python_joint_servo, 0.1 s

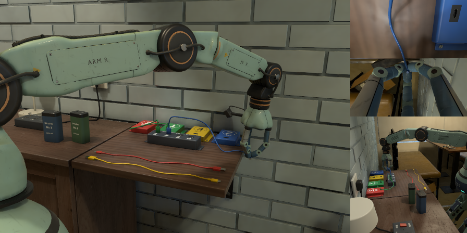R joints 41 68 33 11 74 -6, 508 -442 802, 1 8 -100, 79 -61 -4, 3, tips 0 -12 147, 9 2 145, -7 1 145. Torso joints 229. Base. Camera -418 -411 1159, 94 22 -26, 23 -97 1
arm.servo_j([0.713, 1.188, 0.584, 0.189, 1.288, -0.101])
arm.gripper.move(0.003)
arm.move_thumb(0.000, -0.012, 0.147)
arm.move_index(0.009, 0.002, 0.145)
arm.move_middle(-0.007, 0.001, 0.145)
torso.move(0.229)
base.move(0.000, 0.000, 0.000)

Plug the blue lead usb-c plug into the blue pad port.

arm.servo_j([0.714, 1.187, 0.595, 0.174, 1.267, -0.056])
arm.gripper.move(0.000)
arm.move_thumb(0.000, -0.006, 0.145)
arm.move_index(0.000, -0.002, 0.141)
arm.move_middle(0.007, 0.001, 0.138)
